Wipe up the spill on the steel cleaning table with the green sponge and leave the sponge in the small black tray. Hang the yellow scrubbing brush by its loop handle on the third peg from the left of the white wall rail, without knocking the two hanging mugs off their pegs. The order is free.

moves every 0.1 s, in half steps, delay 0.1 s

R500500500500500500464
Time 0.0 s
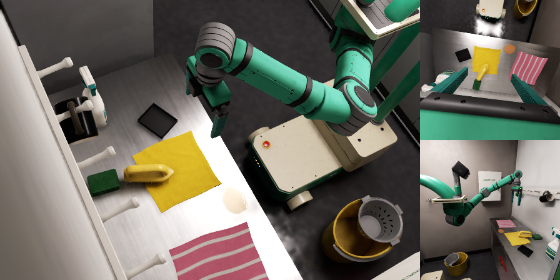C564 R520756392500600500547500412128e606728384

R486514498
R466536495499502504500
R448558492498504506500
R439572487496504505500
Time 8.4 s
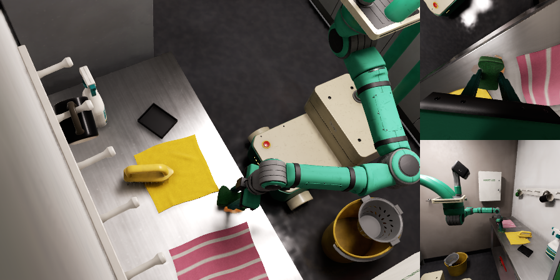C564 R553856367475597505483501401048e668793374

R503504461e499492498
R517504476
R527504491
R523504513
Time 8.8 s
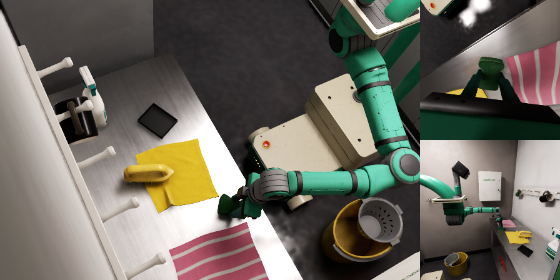C564 R555856361475597505483500401048e668792374

R514504531
R511504541
R509504542
R507504543
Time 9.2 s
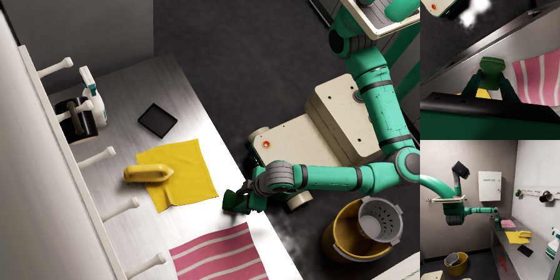C564 R558856367474597504483499401048e672793375

R507504541
R505504535e508498502
R503504526
hold
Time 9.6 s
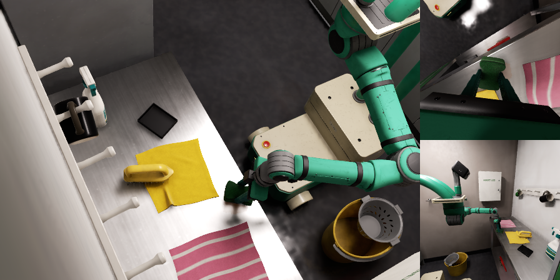C564 R559856374474597503483499401048e674793376

R500504506
hold
hold
R499472504
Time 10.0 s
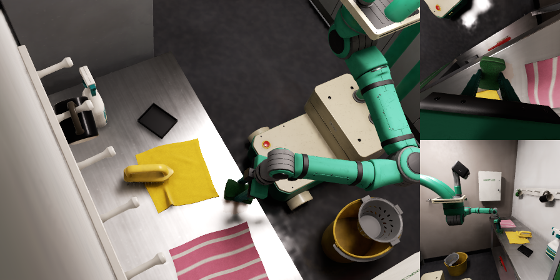C564 R559856375475597504483499401048e674793376

R491444510
R467438528500506500500
R442454552500512500500e438468478
R422474570500514500500e415476476
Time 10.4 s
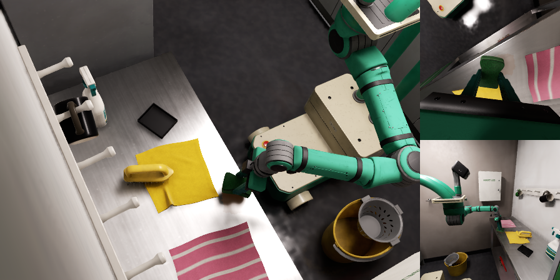C564 R553845381475597505479499402048e667786373

R415488574502516501500e404488479
R412496575502516501500e399496484
R414498576500516500500e397496490
R416498578500516500500e397496496
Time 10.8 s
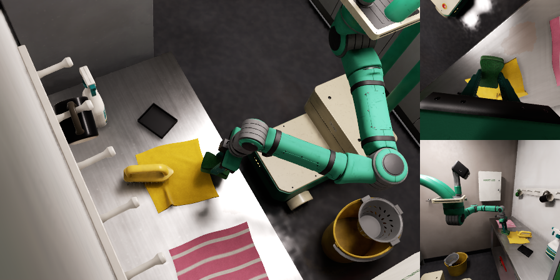C564 R537844396476597508469500405048e651785370

R416498576499516502500e398498501
R416496576499516502500e396498506
R414496576502516501500e395496512
R414498576502516501500e393496518
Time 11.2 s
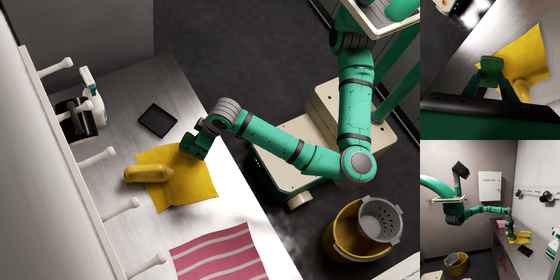C564 R519843412477597510458500409048e628784370

R414498576499516502500e395498525
R414498576499516502500e396498529
R415500574499514502500e401496535
R425500566499512502500e413498536
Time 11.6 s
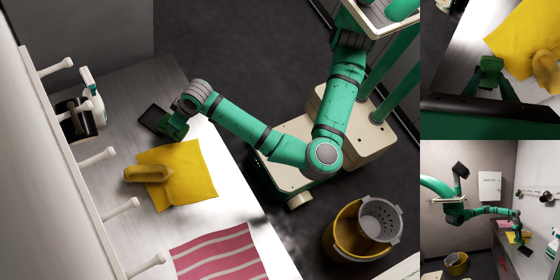C564 R500843428479597513447500415048e605783375

R439500556499512502500e431498533
R459498536502508501500
R478498521502504501500
R492500508
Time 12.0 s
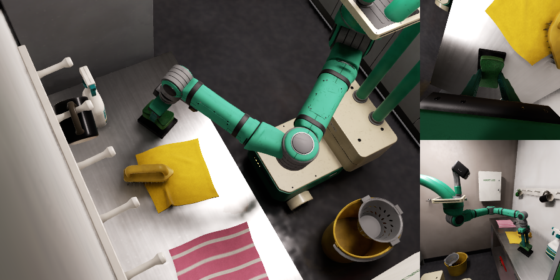C564 R489843439480597515441501419048e589782381

R497500503499500502500
hold
hold
R501518498
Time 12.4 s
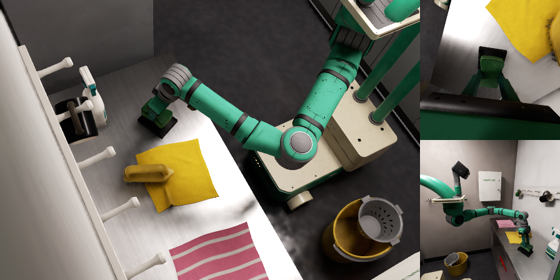C564 R488843439479597515441500419048e588782382

R501536498
R501542498500502500500
R501540498
R499532498e502512501
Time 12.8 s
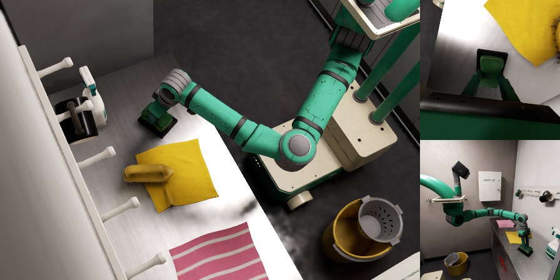C564 R488850439479597515440500420048e588786382

R500522500
R500510500
R500504500500500500527
R500502500
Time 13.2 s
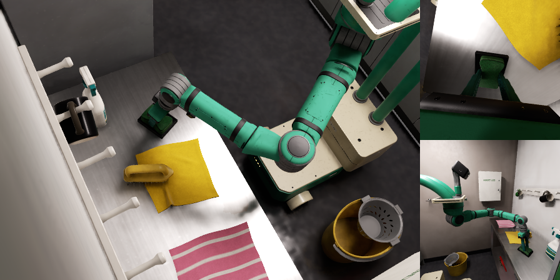C564 R488854439479597515440500420065e588788382

hold
hold
hold
hold
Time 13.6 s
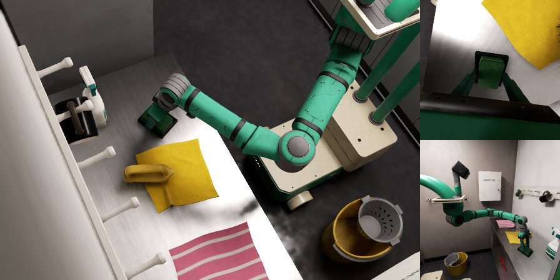C564 R488854439479597515440500420075e588788382

R500466500
R499436496498498499500
R495432480487490501500
R489450464477482500500e482434505
